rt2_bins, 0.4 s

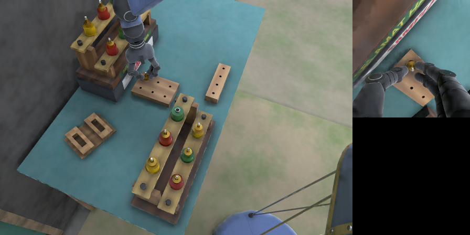R 847 -372 63, -7 -5 -100, -72 -69 8, 15, tips 0 -19 177, 15 18 178, -15 19 178. Base. Camera 425 231 944, 20 -46 -86, -90 -43 2

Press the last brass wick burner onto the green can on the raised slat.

0 128 128 128 128 128 128 253 128 134 128 128 122 128 128 124 128 128 128 128
